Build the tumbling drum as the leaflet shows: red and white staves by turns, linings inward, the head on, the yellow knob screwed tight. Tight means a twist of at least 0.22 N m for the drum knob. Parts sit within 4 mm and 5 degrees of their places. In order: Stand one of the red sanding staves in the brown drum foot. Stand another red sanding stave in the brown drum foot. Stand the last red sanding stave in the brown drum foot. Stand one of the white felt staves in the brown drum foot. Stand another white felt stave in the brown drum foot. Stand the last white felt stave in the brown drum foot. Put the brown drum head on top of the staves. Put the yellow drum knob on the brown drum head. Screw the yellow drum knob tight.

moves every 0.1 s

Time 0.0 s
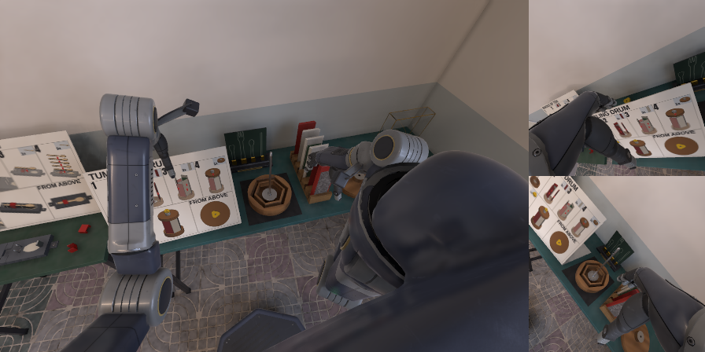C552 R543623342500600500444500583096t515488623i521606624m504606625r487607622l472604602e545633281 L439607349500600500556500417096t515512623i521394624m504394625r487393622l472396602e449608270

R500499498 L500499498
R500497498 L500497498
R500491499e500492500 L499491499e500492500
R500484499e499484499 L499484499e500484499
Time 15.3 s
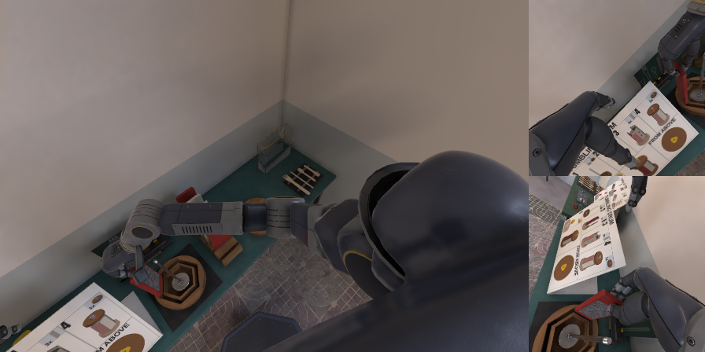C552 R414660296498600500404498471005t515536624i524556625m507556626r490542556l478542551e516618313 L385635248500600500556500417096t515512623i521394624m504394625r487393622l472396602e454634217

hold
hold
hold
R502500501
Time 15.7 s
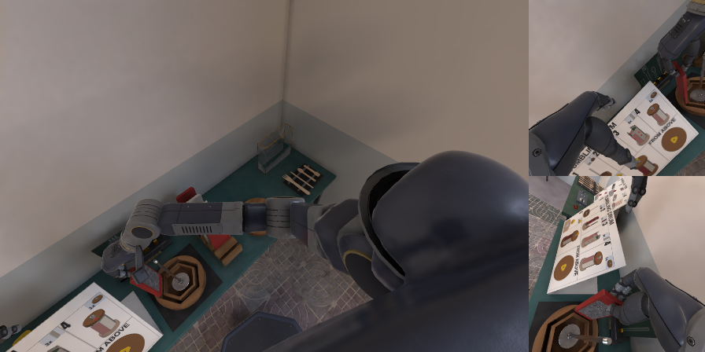C552 R414660296498600500404498471005t515536624i524556625m507556626r490542556l478542551e516618313 L385635248500600500556500417096t515512623i521394624m504394625r487393622l472396602e454634217

R502502501
R501504500
R501504499
R501504499
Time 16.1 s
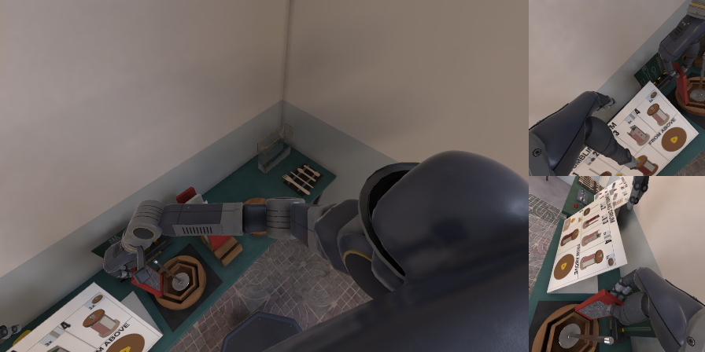C552 R414662296498600500404498471005t515536624i524556625m507556626r490542556l478542551e516618313 L385635248500600500556500417096t515512623i521394624m504394625r487393622l472396602e454634217

R502505499501500500500
R502505499
R501504499
R501504499
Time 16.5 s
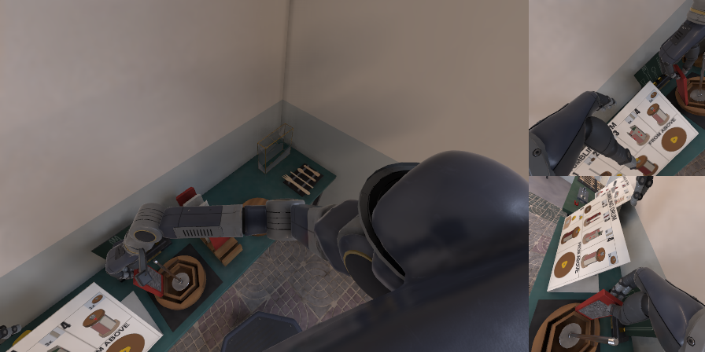C552 R414664296498600501404499471005t515536624i524556625m507556626r490542556l478542551e516618312 L385635248500600500556500417096t515512623i521394624m504394625r487393622l472396602e454634217

R502505500500500501500
R502505500
R501504500
R501505499
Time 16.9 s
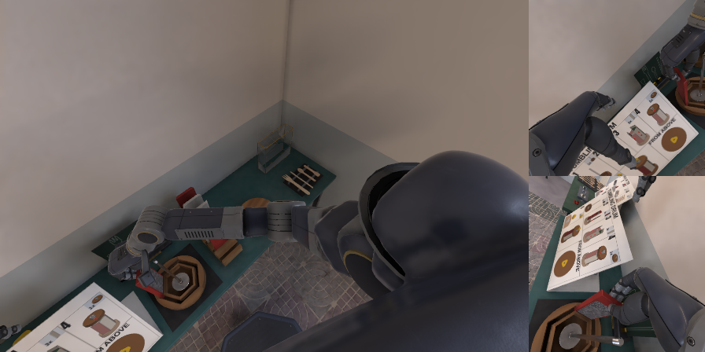C552 R414667296497600501404498471005t515536624i524556625m507556626r490542556l478542551e517619311 L385635248500600500556500417096t515512623i521394624m504394625r487393622l472396602e454634217

R502505499
R502505499
R501503499501500500500
R501501499
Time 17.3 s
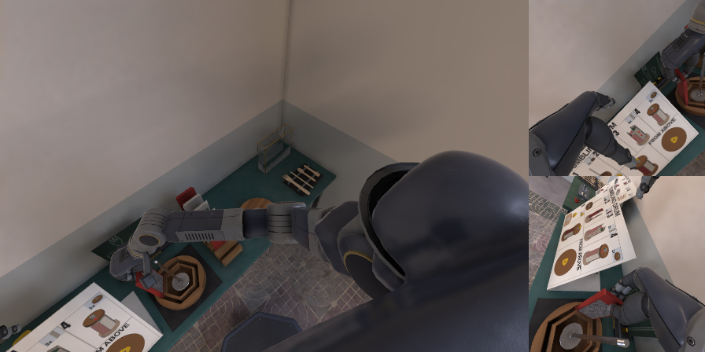C552 R414669296498600501404498471005t515536624i524556625m507556626r490542556l478542551e517619311 L385635248500600500556500417096t515512623i521394624m504394625r487393622l472396602e454634217

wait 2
Rt500506498i499497499m500496498
Rt500501500i500499500m500499500
Rt500499500i500501500m500501500
Rt500498500i500503500m500503500
Rt500497500i500504500m500504500
Rt500493500i500508500m500509500r500499502l500499501
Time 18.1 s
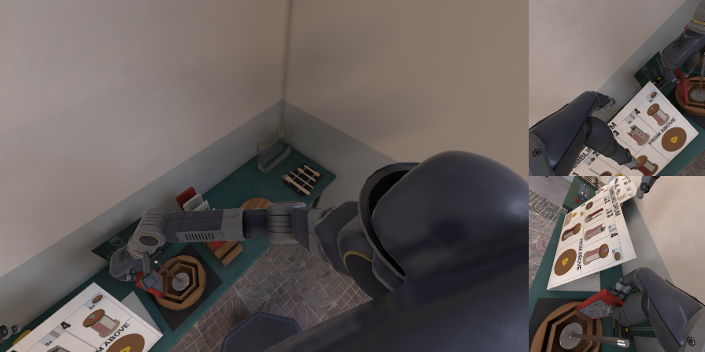C552 R414669296498600502404498471012t515532625i524560625m507559626r490542556l478542551e517619311 L385635248500600500556500417096t515512623i521394624m504394625r487393622l472396602e454634217

Rt500495500r500499504l500498504
Rl501497504
Rr500499506l501499505
hold
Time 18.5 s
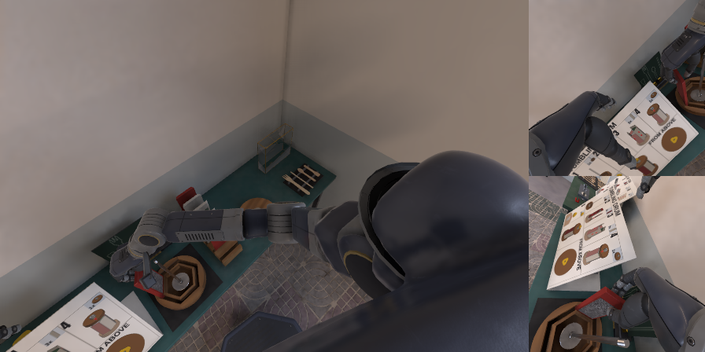C552 R414669296498600502404498471022t515528624i524565625m507566626r490541562l478539556e517619311 L385635248500600500556500417096t515512623i521394624m504394625r487393622l472396602e454634217

R501495500r500499504l500500503
R501487500e499496506
R502475500r500500502l500500502e498493509
R502460499r500500502
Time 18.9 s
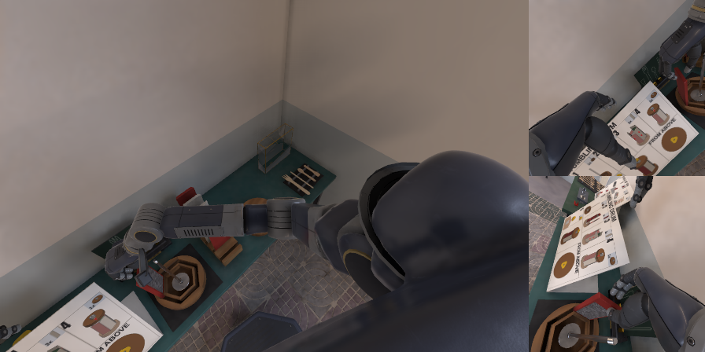C552 R414661296497600502404498471023t515528625i524566625m507566626r490540565l478539559e517618313 L385635248500600500556500417096t515512623i521394624m504394625r487393622l472396602e454634217

R508455505500504500500l501500501
R521464515499513500500
R534478524499521500500
R543492531499525499500
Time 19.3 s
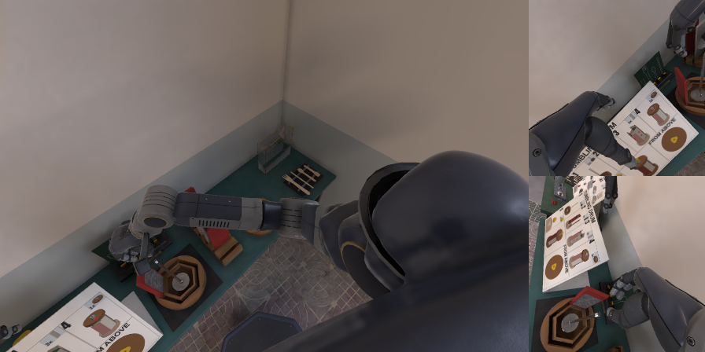C552 R425647304497600501400497494023t515528625i524566625m507566626r490540566l479539559e524620313 L385636248501600500556500417096t515512623i521394624m504394625r487393622l472396602e455634217

R547501534500528499500
R547504534500529499500e536520470
R547504534500529499500e530517466
R547505534500529499500
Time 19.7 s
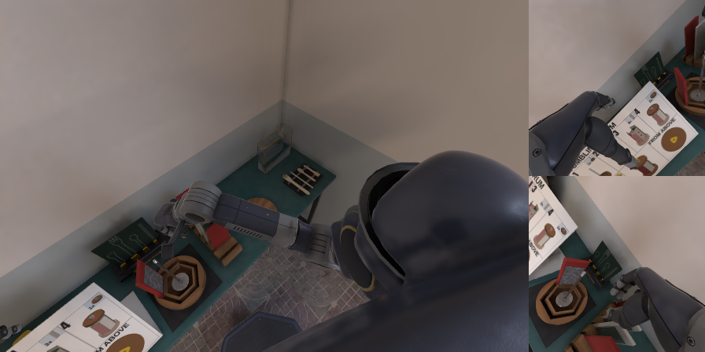C552 R445649319498600501407498537023t515528625i524566625m507566626r490540566l479539559e539629300 L385635248500600500556500417096t515512623i521394624m504394625r487393622l472396602e454634217

R546506533499528499500
R543508531499526498500
R535514525500522498500
R522523516500514499500
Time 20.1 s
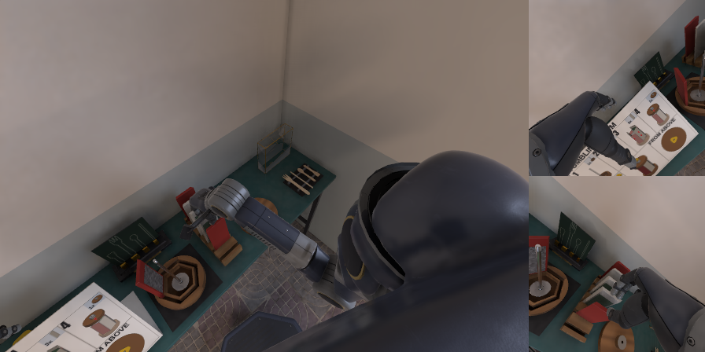C552 R461653332499600500427499568023t515528625i524566625m507566626r490540566l479539559e544633281 L385635248500600500556500417096t515512623i521394624m504394625r487393622l472396602e454634217

R511527507500506499500
R505523502501502499500
R502516500
R501507499
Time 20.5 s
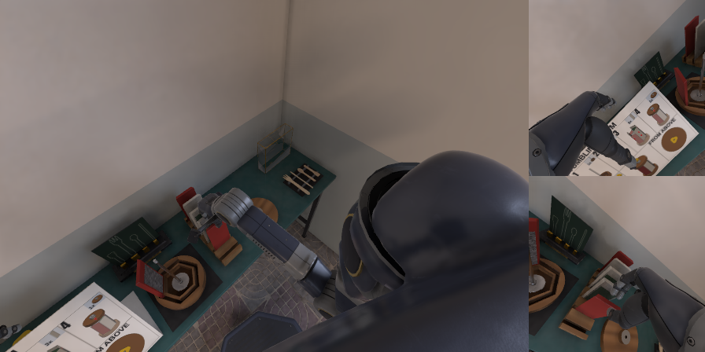C552 R463662333500600500429500570023t515528625i524566625m507566626r490540566l479539559e544634273 L385635248500600500556500417096t515512623i521394624m504394625r487393622l472396602e454634217

hold
hold
R500507499
R499515499
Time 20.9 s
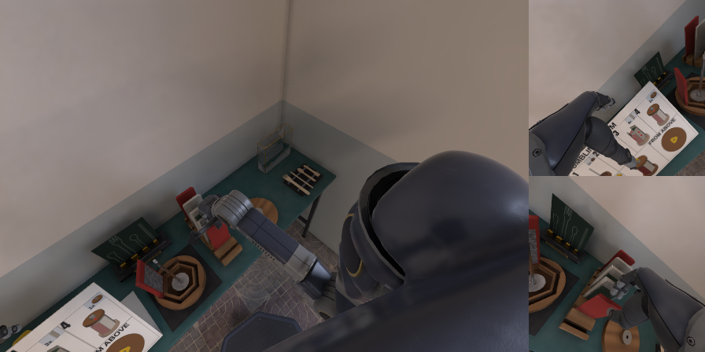C552 R463665333500600500429500570023t515528625i524566625m507566626r490540566l479539559e544634271 L385635248500600500556500417096t515512623i521394624m504394625r487393622l472396602e454634217

R500517500
R501515500
R501509499
hold
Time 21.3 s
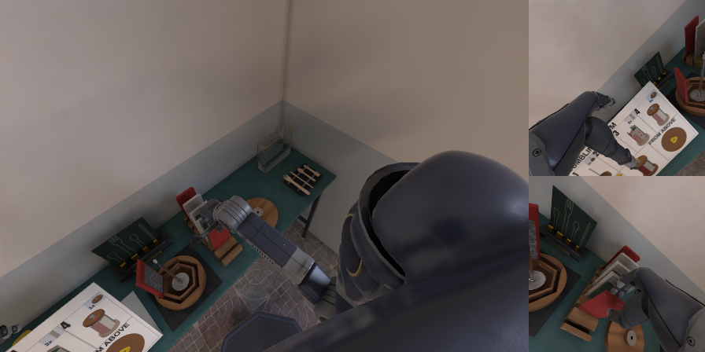C552 R463670333500600501429500570023t515528625i524566625m507566626r490540566l479539559e543633269 L385635248500600500556500417096t515512623i521394624m504394625r487393622l472396602e454634217

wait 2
Rt500506500i500495500m500494499
hold
Rm500494500
Rt500505500i500495500m500495500
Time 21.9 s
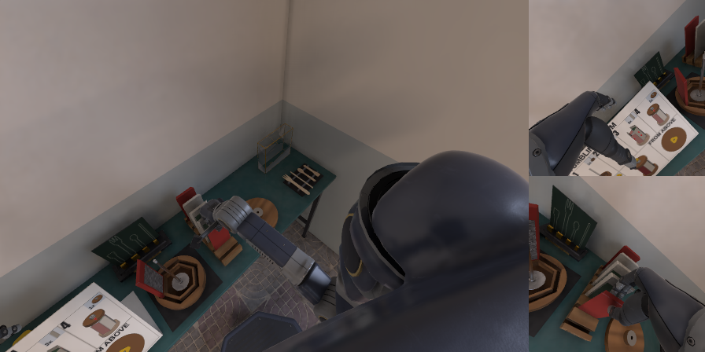C552 R463670333500600501429500570012t515533625i524561625m507561625r490540566l479539559e543633269 L385635248500600500556500417096t515512623i521394624m504394625r487393622l472396602e454634217

Rt500505500i500495500m500495500
Rt500505500i500495500m500495500
Rt500500499i500495500m499500500
Rt500505498i499498499m499498499
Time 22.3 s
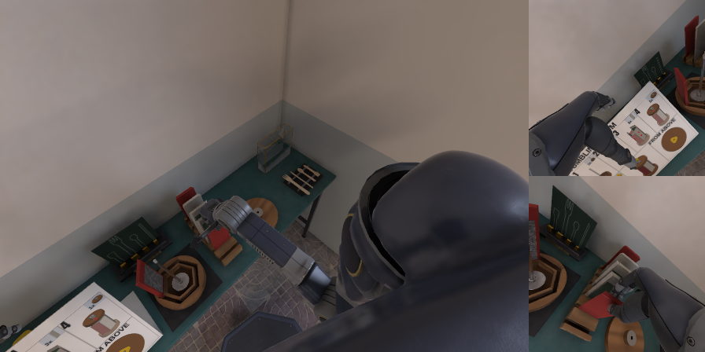C552 R463670333500600501429500570007t515535625i524557626m507557626r490540566l479539559e543633269 L385635248500600500556500417096t515512623i521394624m504394625r487393622l472396602e454634217

Rt501510497i499497499m499496498r500501498l500500498
Rt501515496i498497498m500495498r500500497
Rt501513496i499495498m500495497l501500497
Ri499494498m500494497r500500497
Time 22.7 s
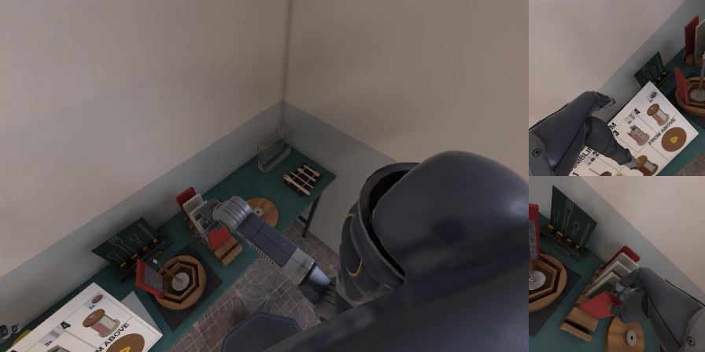C552 R463670333500600501429500570005t515537624i524557626m506557626r490540564l479539557e543633269 L385635248500600500556500417096t515512623i521394624m504394625r487393622l472396602e454634217

Rr500500497l501501498
Rl501500498
Rr500500497l500500498
hold
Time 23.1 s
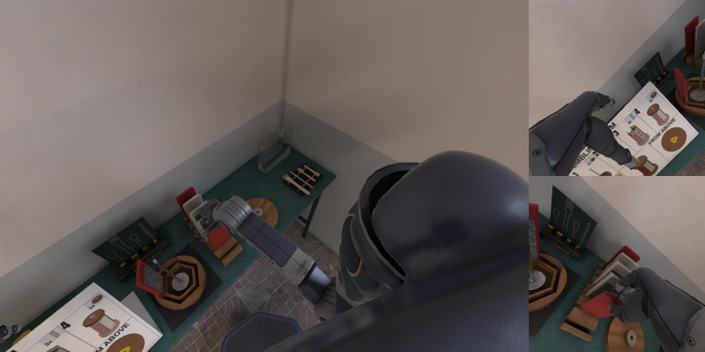C552 R463670333500600501429500570005t515537624i524557626m507557625r490540561l479540555e543633269 L385635248500600500556500417096t515512623i521394624m504394625r487393622l472396602e454634217

R501495499r500501497l500500498
R501488499
R501481500
R501476500r500501498l500501499
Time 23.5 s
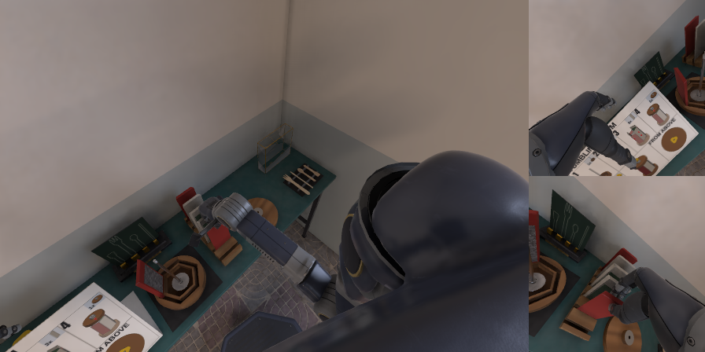C552 R463665333500600501429499570005t515537624i524557626m507557625r490541558l479540553e544634271 L385635248500600500556500417096t515512623i521394624m504394625r487393622l472396602e454634217

R501477499
R501481499
R499488495r500501499l500501499
R496495489
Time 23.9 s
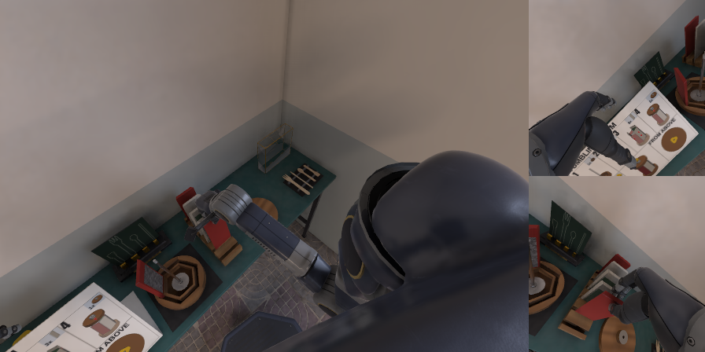C552 R463658332500600501429499570005t515537624i524557626m507557625r490542557l478541552e544634275 L385635248500600500556500417096t515512623i521394624m504394625r487393622l472396602e454634217

R491499479
R486499467
R482499458
R480499456
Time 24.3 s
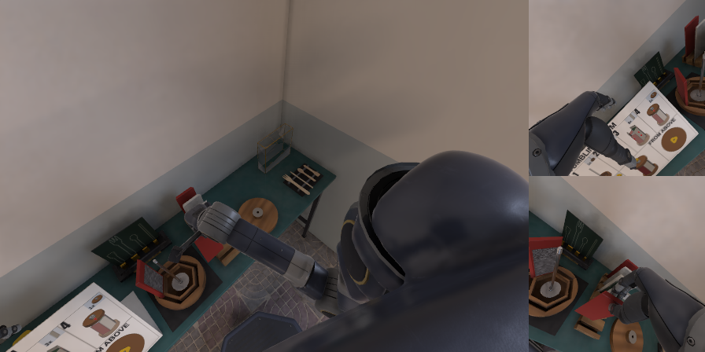C552 R456657319500600501429500570005t515537624i524557626m507557625r490542556l478541551e544634274 L385635248500600500556500417096t515512623i521394624m504394625r487393622l472396602e454634217

R479499456e497499523
R479499457e491497534
R479500459e483495538
R479500461499499500500e475493535
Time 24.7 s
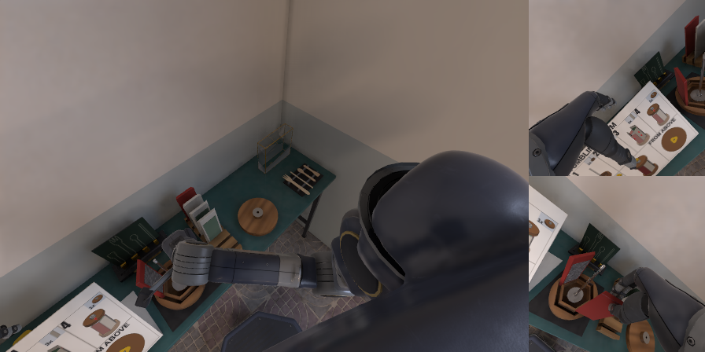C552 R446658300500600501429499570005t515537624i524557626m507557625r490542556l478541551e540632287 L385636248500600500556500417096t515512623i521394624m504394625r487393622l472396602e454634217

R482501469e475494525
R487503480e482496513
R493503489e490497506
R498501495500500501500e496498503
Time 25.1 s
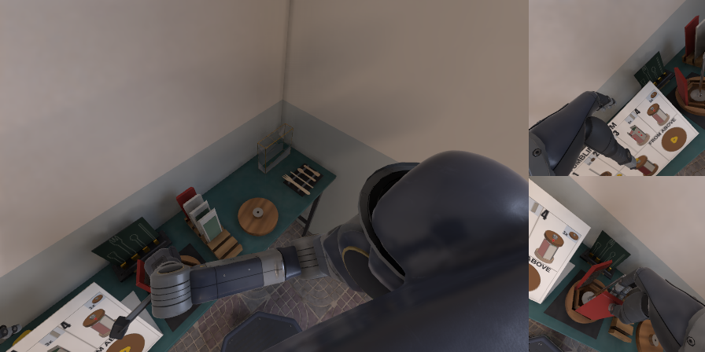C552 R440659290500600500428500570005t515537624i524557626m507557625r490542556l478541551e532630295 L385635248500600500556500417096t515512623i521394624m504394625r487393622l472396602e454634217

R501500498
hold
hold
hold
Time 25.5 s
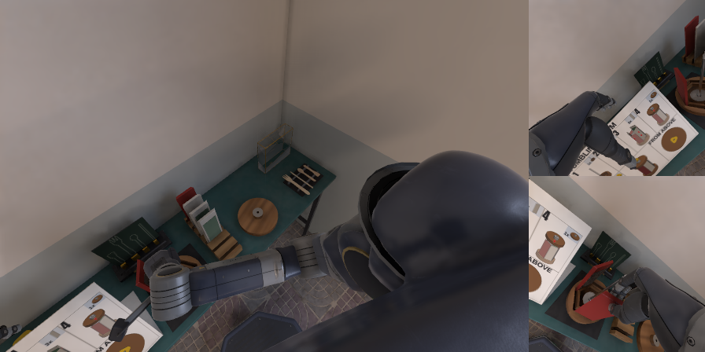C552 R440659290500600500428499570005t515537624i524557626m507557625r490542556l478541551e531630295 L385635248500600500556500417096t515512623i521394624m504394625r487393622l472396602e454634217

R500502499
R500504499500500501500
hold
R501501499
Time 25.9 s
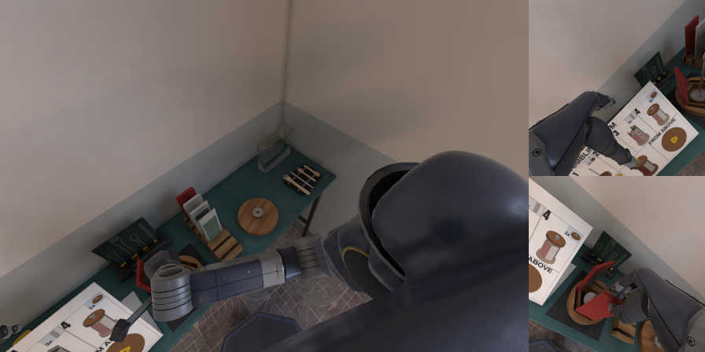C552 R439660290499600500428499570005t515537624i524557626m507557625r490542556l478541551e532630294 L385636248500600500556500417096t515512623i521394624m504394625r487393622l472396602e454634217

hold
R501499500
hold
hold
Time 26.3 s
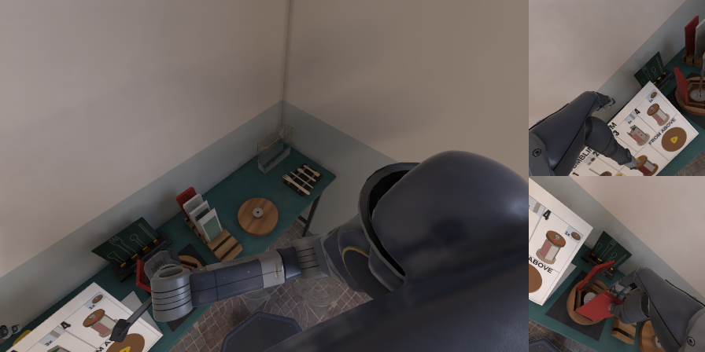C552 R439660290499600500428499570005t515537624i524557626m507557625r490542556l478541551e532630294 L385635248500600500556500417096t515512623i521394624m504394625r487393622l472396602e454634217

Rt502511497r499501500
hold
hold
R501500500
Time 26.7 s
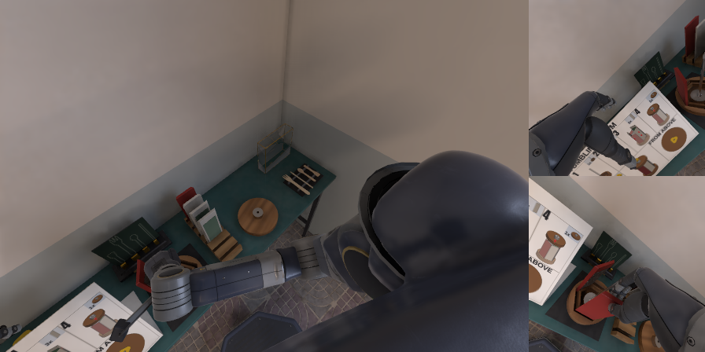C552 R439660290499600500428499570005t515537625i524557626m507557625r490543556l478541551e532630294 L385635248500600500556500417096t515512623i521394624m504394625r487393622l472396602e454634217

R501500501500501500500
R501502500
R501504499
R502505499
